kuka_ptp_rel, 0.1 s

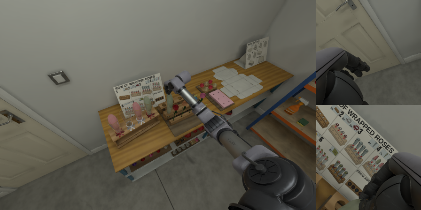R joints 25 39 76 33 -69 4, 572 -573 289, -2 0 -100, 97 -22 -2, 0, tips 15 39 124, 21 51 126, 5 51 125, -12 41 58, -27 38 54. L joints 0 22 116 18 -78 10, 476 359 253, 0 0 -100, -100 0 0, 96, tips 15 12 123, 26 -105 124, 5 -106 125, -16 -106 122, -40 -102 103. Torso joints 597. Base. Head -48 52. Camera 210 -56 944, 41 -46 -79, -74 -67 0

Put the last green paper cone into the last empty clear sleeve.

R: PTP_REL {A1 0.08, A2 0.11, A3 0.19, A4 0.06, A5 -0.25, A6 0.08}
R: GRIP(0.5)
